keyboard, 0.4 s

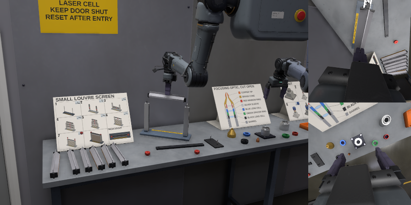R 724 376 1590, 0 96 28, 99 -4 14, 94. L 88 368 1587, -4 100 1, -28 0 -96, 1. Base. Camera 643, 1 26 97, 100 -2 0

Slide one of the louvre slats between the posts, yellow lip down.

L> d1 f30 s1 x1
